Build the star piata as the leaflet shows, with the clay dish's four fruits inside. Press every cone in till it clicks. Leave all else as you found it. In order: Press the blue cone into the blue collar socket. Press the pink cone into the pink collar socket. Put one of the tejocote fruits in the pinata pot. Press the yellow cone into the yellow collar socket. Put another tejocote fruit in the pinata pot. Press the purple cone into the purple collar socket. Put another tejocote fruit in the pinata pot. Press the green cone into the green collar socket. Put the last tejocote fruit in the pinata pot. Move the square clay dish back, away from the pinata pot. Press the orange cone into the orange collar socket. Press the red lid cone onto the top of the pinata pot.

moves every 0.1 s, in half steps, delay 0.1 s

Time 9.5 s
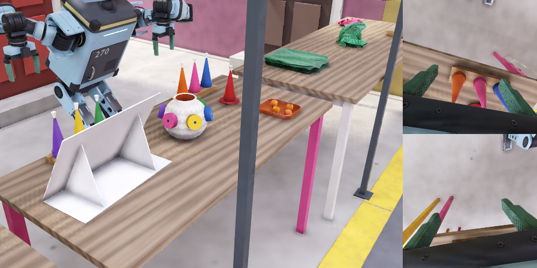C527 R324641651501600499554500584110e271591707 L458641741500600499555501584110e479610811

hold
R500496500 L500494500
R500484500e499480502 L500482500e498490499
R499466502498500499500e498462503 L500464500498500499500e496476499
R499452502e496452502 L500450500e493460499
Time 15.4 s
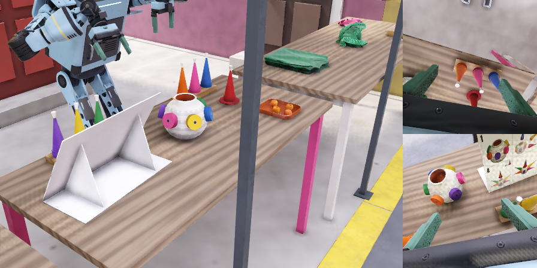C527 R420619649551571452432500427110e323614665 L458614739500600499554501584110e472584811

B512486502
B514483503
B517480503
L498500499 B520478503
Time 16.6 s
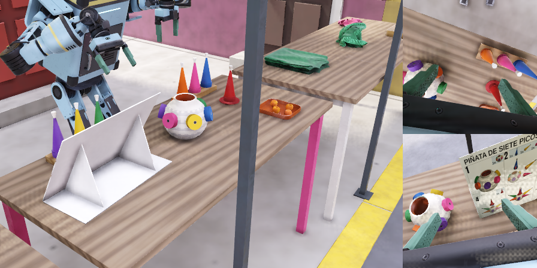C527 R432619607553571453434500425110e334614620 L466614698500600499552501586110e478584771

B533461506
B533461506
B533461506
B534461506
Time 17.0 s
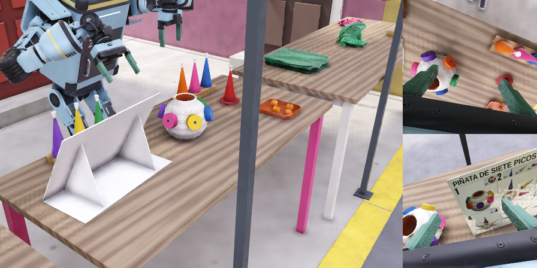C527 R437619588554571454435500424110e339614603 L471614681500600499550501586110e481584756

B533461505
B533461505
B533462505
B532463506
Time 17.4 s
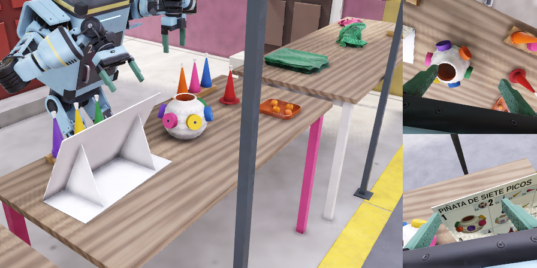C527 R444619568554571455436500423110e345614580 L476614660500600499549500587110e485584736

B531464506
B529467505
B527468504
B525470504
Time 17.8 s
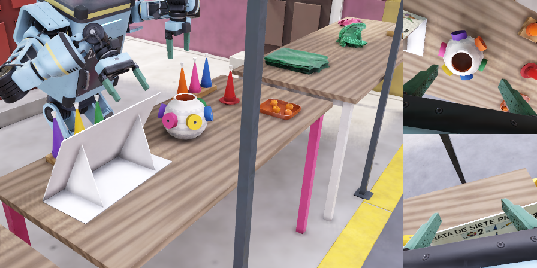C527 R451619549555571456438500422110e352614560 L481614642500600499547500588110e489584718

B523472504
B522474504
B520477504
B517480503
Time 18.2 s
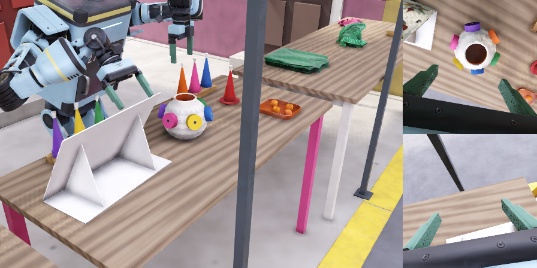C527 R455619535556571457439500421110e357614544 L484614629500600499546500589110e492584703

B515483502
B512486502
B509489502
B507492501
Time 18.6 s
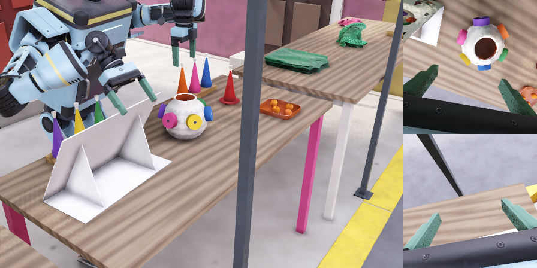C527 R459619526556571457439500421110e361614533 L487614620500600500546500589110e494584693

B504495501
hold
hold
R504502513501498501500 L502502510497498503474
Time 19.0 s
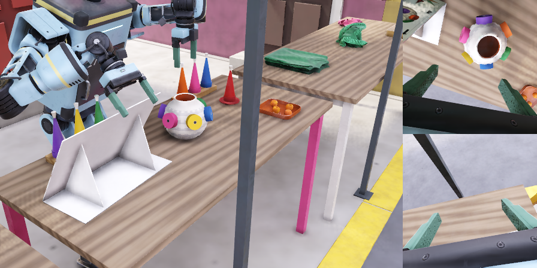C527 R459619525556571457439500420110e361614531 L487614619500600499545500589110e494584692

R513506524506498503500 L503506520494494506500e513498532
R527512543511496505500 L508510535492490511500e521492559
R541516564514492508500 L511512552489486517500e525490583
R549520581517490511500 L514518569485480521500e528512603
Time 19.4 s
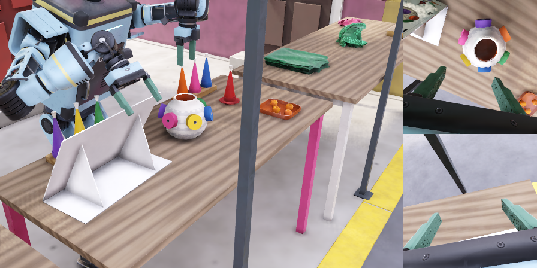C527 R463621532555575463442503419110e366615532 L488615624494600495540507591084e497583699

R554522588519492512500 L515520579482478524500
R555520590517492511500 L515518585482476527500
R555520587517494511500 L515518585483476526500
R551518583514494511500 L514518583482476524500
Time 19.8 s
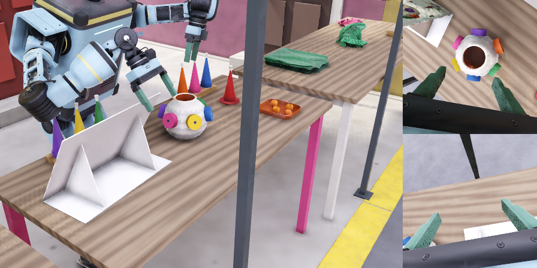C527 R476626553550584478446510416110e388619537 L492620643477595477519527594084e502592729

R549516581513494513500 L514518583482476524500
R552514581513494513500e575492534 L514516583483476526500
R551516580511496511500e567482532 L515516582483476526500
R548518577510496510500 L514516583483476523500
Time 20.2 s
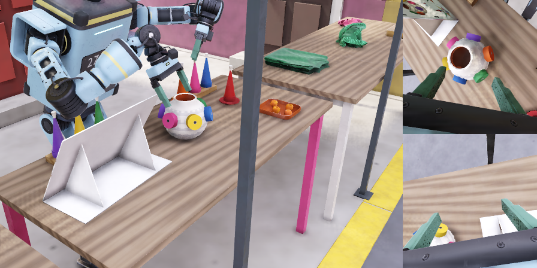C527 R486629568543589487449513415110e401619543 L494623659468587462499540592084e499598749

R545518577510496510500 L512516585483476523500
R539518577510496510500 L513516585485476524500
R532522579510498510500 L515516587485474524500
R525528580510500510500e543490536 L515516587485474524500
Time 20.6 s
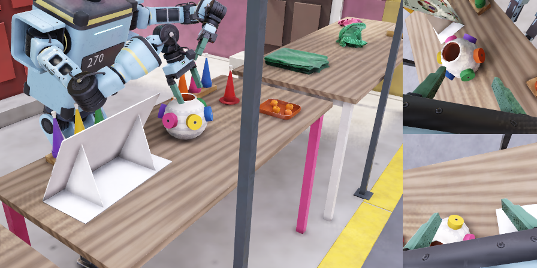C527 R496634587535594496450515415110e417618555 L498627680462573443471549582084e483603777

R517534583507500510500e537492533 L515514587485474524500
R507538588509500511500e533508541 L515514587488472524500
R497542592510502513500 L517512589488472524500
R490540593509504514500 L518510587489474523500
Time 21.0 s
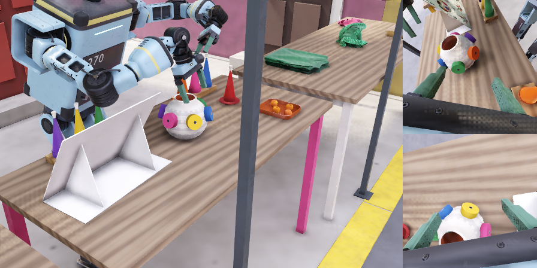C527 R498641604528596501448516416110e423618561 L501630696463561430450550570084e471601790

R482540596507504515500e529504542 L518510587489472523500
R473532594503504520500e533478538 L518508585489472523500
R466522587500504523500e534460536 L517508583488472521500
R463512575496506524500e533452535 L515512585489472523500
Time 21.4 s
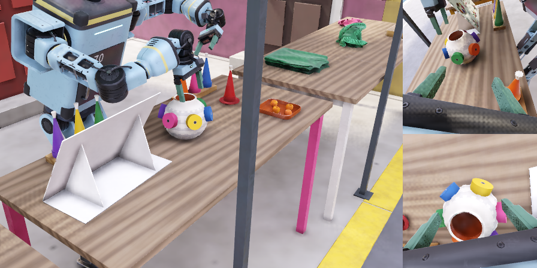C527 R492649626513599504443511419110e432616572 L505632717471546416426545550084e455592800

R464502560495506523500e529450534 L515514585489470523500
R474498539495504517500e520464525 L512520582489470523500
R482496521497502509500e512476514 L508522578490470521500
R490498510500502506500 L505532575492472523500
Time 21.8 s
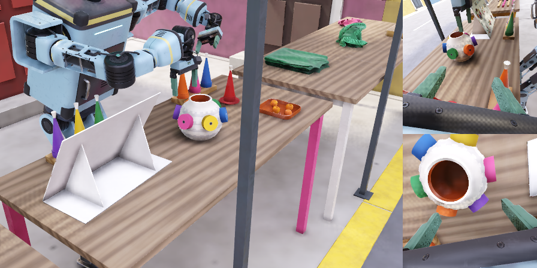C527 R486649636501600500440500420110e436608578 L508636735484535408410534528084e447588803

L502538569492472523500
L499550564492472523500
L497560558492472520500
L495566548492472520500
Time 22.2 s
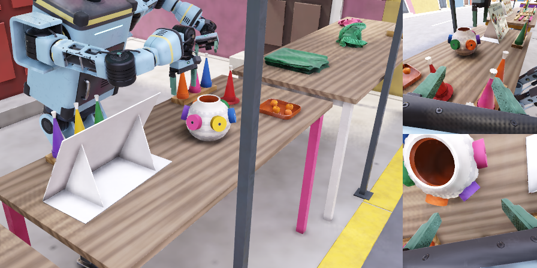C527 R486649636500600500439500421110e436607578 L508646749499527404402520507084e445587804

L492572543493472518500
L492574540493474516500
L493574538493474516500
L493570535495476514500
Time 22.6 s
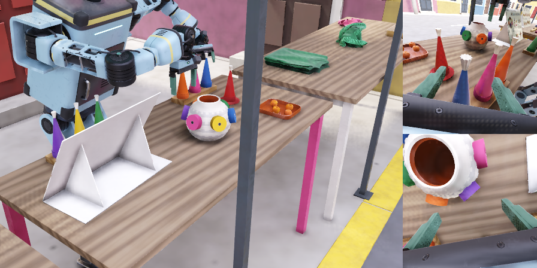C527 R486649636500600500439500421110e436607578 L507660757513523404401509489084e447590803

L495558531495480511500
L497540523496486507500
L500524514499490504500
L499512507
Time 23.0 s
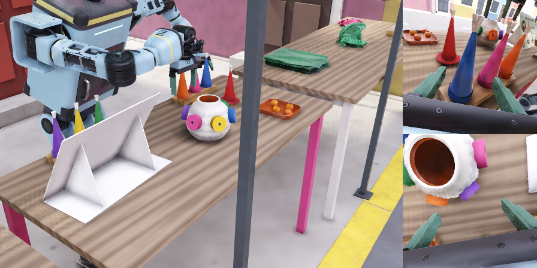C527 R486649636500600500439500421110e436607578 L506671764525521405403501475084e452596801

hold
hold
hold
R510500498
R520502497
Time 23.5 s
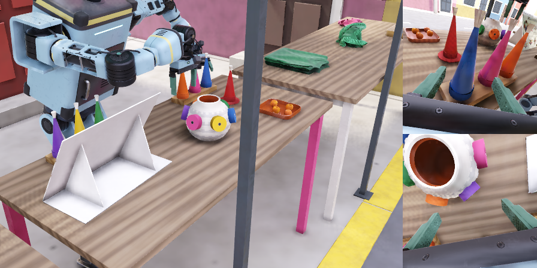C527 R486649636500600500439500421110e436607578 L506672764526521406403500474084e452596801

R538502495
R555502492
R568502488
R572502489500500497500
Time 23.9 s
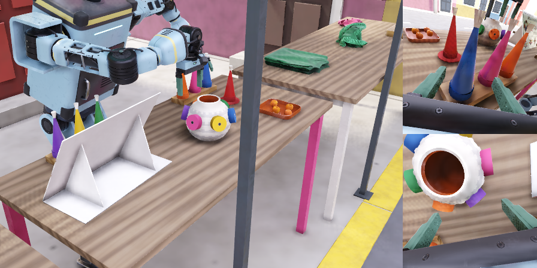C527 R495649635499600500439500421110e439606585 L506672764526521406403500474084e452596801

R568502491
R556502494
R538500495499500499500
R524498498
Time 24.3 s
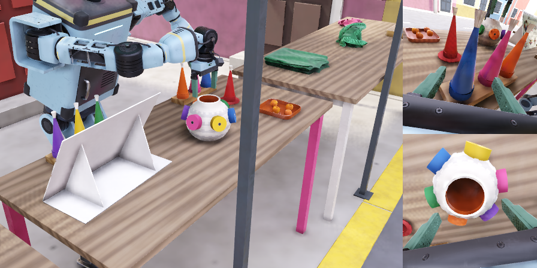C527 R508650633500600500439500421110e442603594 L506672764526521406403500474084e452596801

hold
R503500500500500500500
hold
hold
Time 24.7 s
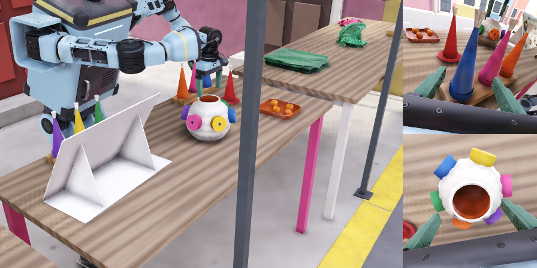C527 R510650633500600500439500421110e443602596 L506672764526521406403500474084e452596801

R500506500 L506508491500500500496
R500514500 L510516481
R500524497 L517532469499500501500
R500530497 L518544462499500501494
